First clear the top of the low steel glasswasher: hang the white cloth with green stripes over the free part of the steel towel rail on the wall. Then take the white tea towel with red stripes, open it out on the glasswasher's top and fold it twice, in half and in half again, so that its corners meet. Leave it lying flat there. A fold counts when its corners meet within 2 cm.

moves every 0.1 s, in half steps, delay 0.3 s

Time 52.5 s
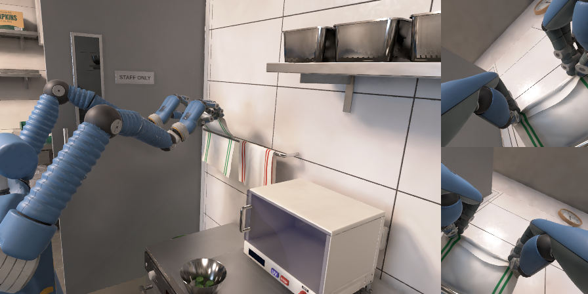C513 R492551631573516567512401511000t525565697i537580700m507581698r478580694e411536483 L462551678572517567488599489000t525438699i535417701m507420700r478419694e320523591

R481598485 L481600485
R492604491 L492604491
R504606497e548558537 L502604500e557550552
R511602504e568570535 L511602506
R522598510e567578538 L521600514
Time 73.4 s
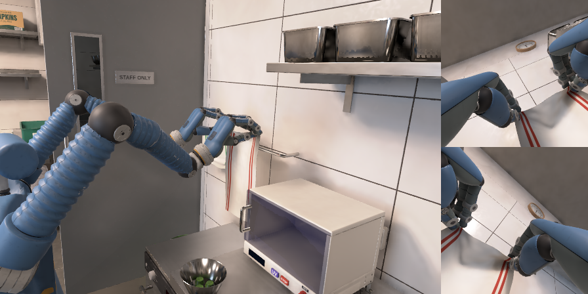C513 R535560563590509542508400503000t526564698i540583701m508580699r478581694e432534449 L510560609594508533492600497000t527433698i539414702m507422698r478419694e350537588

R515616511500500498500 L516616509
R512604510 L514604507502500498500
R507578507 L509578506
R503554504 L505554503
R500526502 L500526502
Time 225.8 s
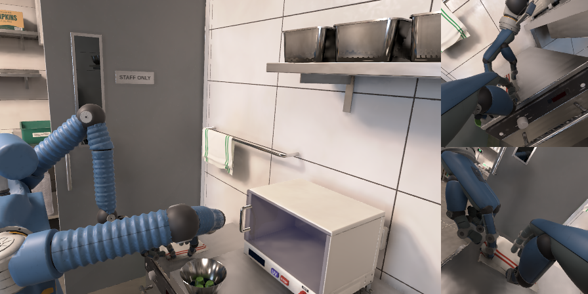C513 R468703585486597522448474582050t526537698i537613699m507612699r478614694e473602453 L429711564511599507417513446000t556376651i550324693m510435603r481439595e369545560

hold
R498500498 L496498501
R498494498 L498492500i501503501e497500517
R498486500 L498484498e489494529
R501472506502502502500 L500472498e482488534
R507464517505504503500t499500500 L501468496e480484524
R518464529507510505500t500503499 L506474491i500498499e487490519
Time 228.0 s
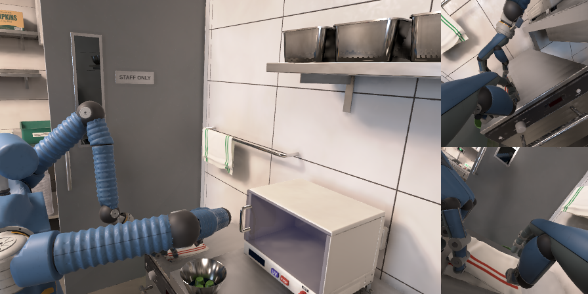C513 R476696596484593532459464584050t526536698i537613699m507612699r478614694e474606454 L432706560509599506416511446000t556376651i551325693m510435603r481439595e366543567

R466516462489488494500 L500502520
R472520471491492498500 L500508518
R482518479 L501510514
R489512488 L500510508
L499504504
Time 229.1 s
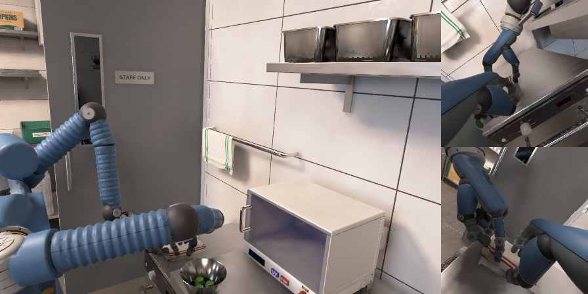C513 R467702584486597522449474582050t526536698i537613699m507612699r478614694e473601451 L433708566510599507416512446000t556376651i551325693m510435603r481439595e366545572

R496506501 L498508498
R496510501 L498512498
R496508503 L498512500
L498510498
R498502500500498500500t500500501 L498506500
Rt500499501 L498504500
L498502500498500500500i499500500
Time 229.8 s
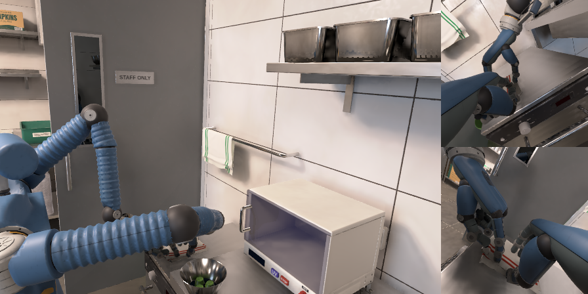C513 R467703584486597522448474581049t526537697i537613699m507612699r478614694e473602452 L433710566510599507416512446000t556376651i551325693m510435603r481439595e368547572

R496502501500500500500
hold
L496500501
Rt499498500 Li500501501
Rt499497500
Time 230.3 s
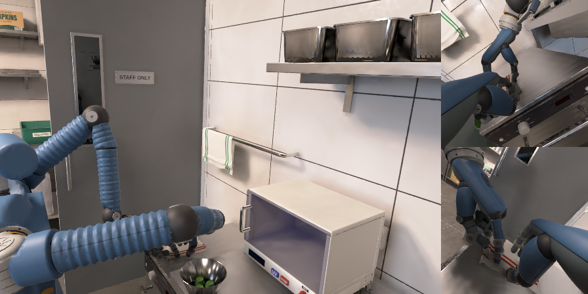C513 R467703584486597522447474581048t527538698i537613699m507612699r478614694e473602452 L433711566511599507417513446000t556376651i550323693m510435603r481439595e369548573

Li500502501
Rt499497501 L494500499
L491500498
L485500495i500502500
R498502498 L482500493i500503501
L480500492
Rt499497500 L480500490i500503501
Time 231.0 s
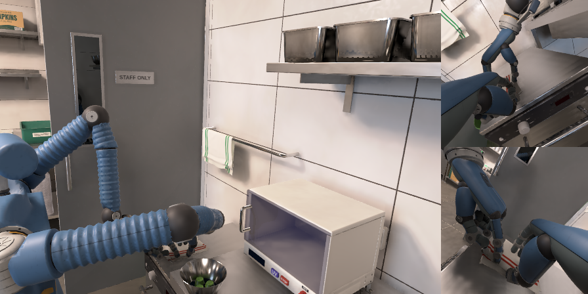C513 R467703584486597521447474581049t526538698i537613699m507612699r478614694e473602452 L433711566511599507417513446000t556376651i550323693m510435603r481439595e369548573

Rt499496500 L480500490
L480500492
L480500492i500503501
L478502492
L482500493
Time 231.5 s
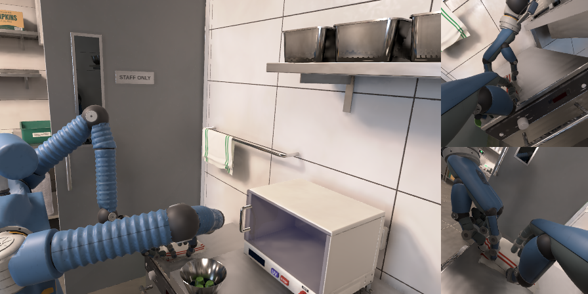C513 R467703584486597521447474581049t526537698i537613699m507612699r478614694e473602452 L429711564511599507417513446000t556376651i550324693m510435603r481439595e369548572

L485500495i499503501
hold
hold
hold
R498494500 Li499504502
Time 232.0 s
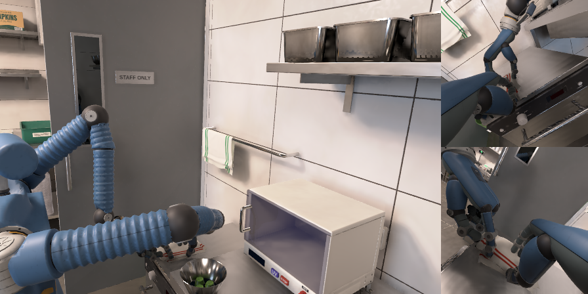C513 R467703584486597522447474581049t526537698i537613699m507612699r478614694e473602452 L426711563511599507417513446000t556376651i550324693m510435603r481439595e369547572

R498488500t499496500
R500478502
R503468505502502500500t500500501
R515466513504506501500t501503500
R525472522507508505500 Li500503501
R536484529511512506500
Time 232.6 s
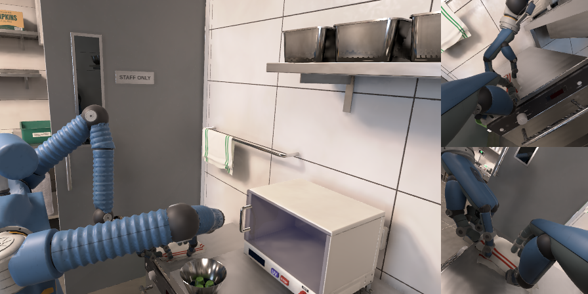C513 R467701584486597522447474581053t526533698i537613699m507612699r478614694e473600452 L426711563512599507417513446000t556376651i550325694m510435603r481439595e369547572

R542490535514514507500
R542492537514514507500
R540492535514514507500
R530494529511512506500 Li500502500
R520496520509508502500
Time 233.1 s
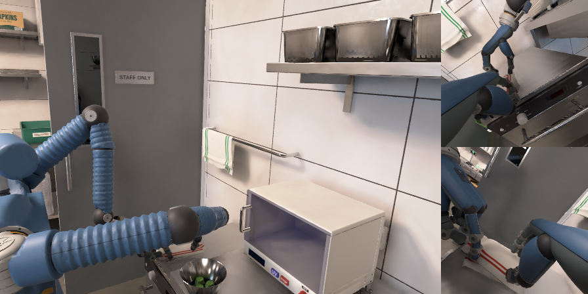C513 R474696591484594530455466583050t527537698i537613699m507612699r478614694e474606452 L426711563512599507417513446000t556376651i550325694m510435603r481439595e369547572

R510496510 Li500501500
Li500501501
hold
hold
R498496500500502500500
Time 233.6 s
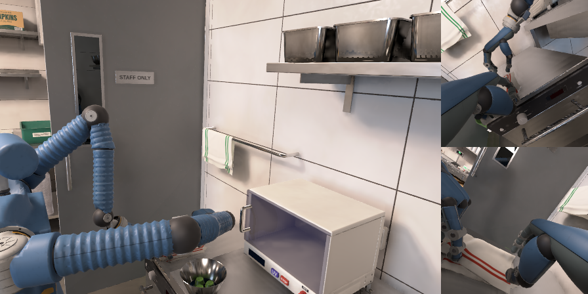C513 R480696596482591536461460583050t527537698i537613699m507612699r478614694e475611452 L426711563511599507417513446000t556376651i550325693m510435603r481439595e369547572

hold
hold
hold
hold
L496494501
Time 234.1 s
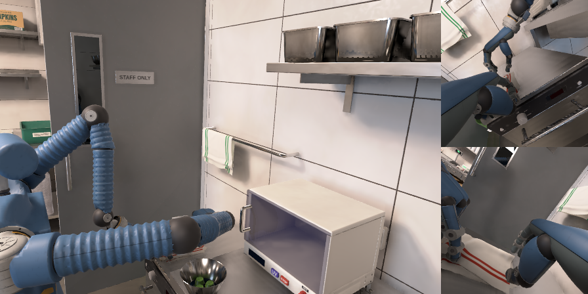C513 R480695596483591537462459583050t527537698i537613699m507612699r478614694e475611452 L426711563511599507417513446000t556376651i550325693m510435603r481439595e369547572

R496498499 L498486500
R494500499498500498500 L504474501
R493502497493500495500 L516468501
R489506496486500493500 L535472503i500499499
R487510494482500489500 L550482504500500502500
R485516495482500491500 L554498506
R489516494484500493500 L546510505i500499500
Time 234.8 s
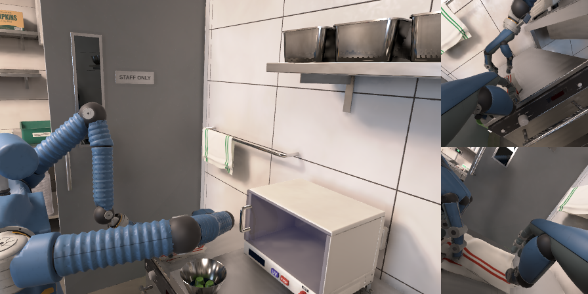C513 R480696596484592535462462584050t527537698i537613699m507612699r478614694e474608453 L428707563510599506417512446000t556376651i550326694m510435603r481439595e365543570

R493514493491500494500 L529514504
R495510495 L515514503
hold
hold
L498498500
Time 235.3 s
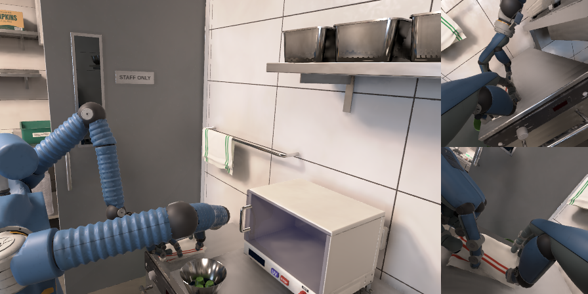C513 R478701594490597524460474588050t527537698i537613699m507612699r478614694e472602458 L438708564508599506416510446000t556376651i550324693m510435603r481439595e368545567

hold
hold
R498500498 L498500500
R498506498 L498506500
R498510498498498502500 L498510500
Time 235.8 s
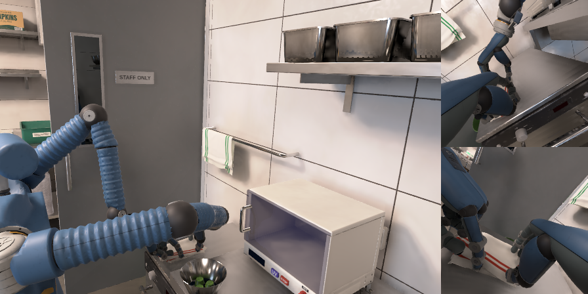C513 R478701594490597524460474588050t527537698i537613699m507612699r478614694e472602458 L439709564509599506416511446000t556376651i550324693m510435603r481439595e369546568

R498514500 L498514502
R498512500 L498512502500500498500
L498510500
R496508501
R496504501 L498504500i500502501
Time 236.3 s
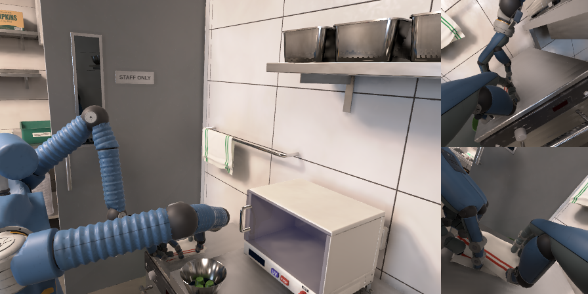C513 R478703594488597523459474588049t527538698i537613699m507612699r478614694e472604459 L439711564510599507416512446000t556376651i550324693m510435603r481439595e371548569

R496504501502500500500t499497501
Li500503501
Rt499496501 L496504499
Li500503501
hold
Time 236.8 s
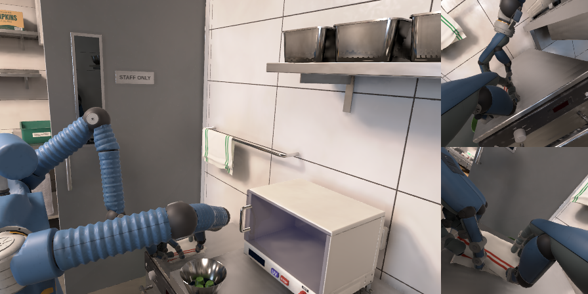C513 R478703594489597523459475588048t527539698i537613699m507612699r478614694e472603459 L439711564512599507417514446000t556376651i550323693m510435603r481439595e371549569

Li500504502
Rt499496500
hold
R498504500t499495500
R501504504t499495501 Li500505501
R505502505
R508502509
R510504510t499496501 Li500504502
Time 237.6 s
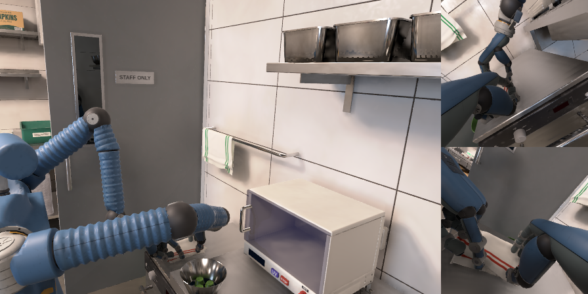C513 R478703594489597523459475588049t527537697i537613699m507612699r478614694e472603459 L439711564512599507417514446000t556376651i550324693m510435603r481439595e371550569

R513502512
R513502512
R513502514
R511502512t497498500 Li499505502
R513502514t496499500
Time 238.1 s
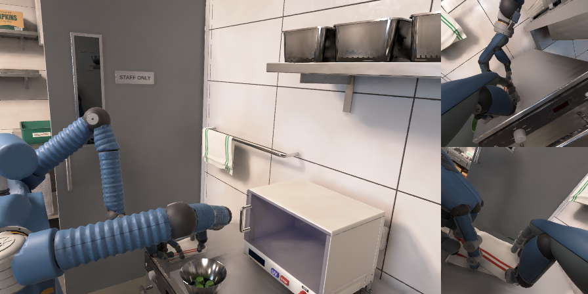C513 R481702596489597523459475588051t528535698i537613699m507612699r478614694e471605462 L439711564512599507417514446000t556376651i551323693m510435603r481439595e371550569

R513502514 Li499506502
R513502514
R513502512t497500500
R513502512
R511500512t497500500 Li499506502
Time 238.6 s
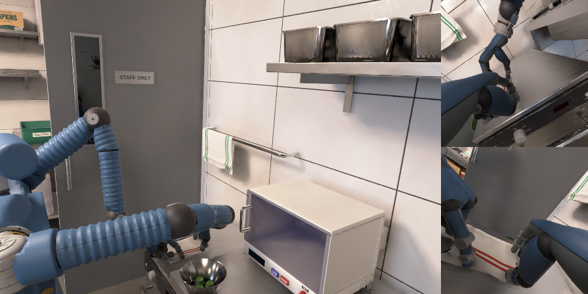C513 R484702599488597522459475588051t527535698i537613699m507612699r478614694e470607466 L439711564512599507417514446000t556376651i550324693m510435603r481439595e371550569

R508500511t497500500
R505500507t498500500
Rt499500500
hold
hold
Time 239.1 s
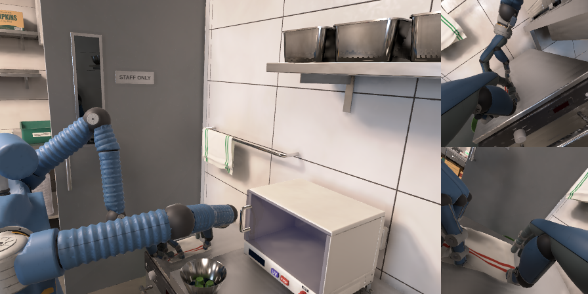C513 R487703601488597523459474588050t525536698i537613699m507612699r478614694e469610469 L440711564512599507417514446000t556376651i550324693m510435603r481439595e371550569

Rt500501500
R498496498500500500500t501500500
R498494500 Li499506503
R498488500502500500500
R501478504504500501500
R503470505509502502500 Li500506502
R511468512513504504500t501500500
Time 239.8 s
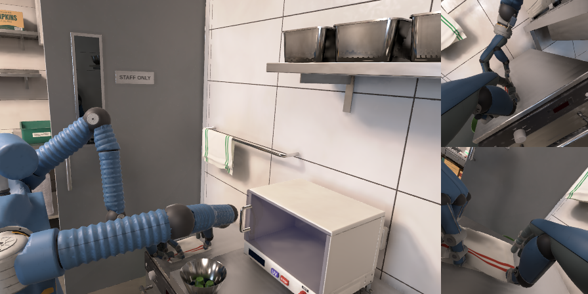C513 R487702601488597523459474588050t526537698i537613699m507612699r478614694e469609469 L439711564513599507417514446000t556376651i550325694m510435603r481439595e371549569

R515472515518506507500
R515478515518506507500 Li500505501
R513486512515504505500
R507492507 Li500504501
R501494504504502501500
